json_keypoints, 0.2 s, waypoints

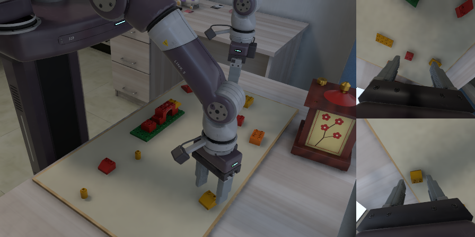R 585 -106 58, 1 0 -100, -97 26 -1, 53. L 447 237 147, 0 0 -100, -35 93 0, 76. Base. Camera 791 -567 583, -46 69 -57, 81 58 5
{"right": {"points": [583.9, -106.3, 178.4, 619.9, -115.2, 58.6, 549.5, -96.4, 58.2]}, "left": {"points": [447.7, 237.8, 267.2, 430.2, 282.1, 147.1, 464.2, 192.6, 147.3]}, "base": [0.0, 0.0, 0.000]}

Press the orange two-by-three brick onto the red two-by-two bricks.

{"right": {"points": [583.9, -106.4, 178.5, 619.8, -115.3, 58.6, 549.3, -96.4, 58.3]}, "left": {"points": [460.2, 232.5, 260.0, 438.2, 272.2, 140.1, 481.8, 192.6, 140.0]}}
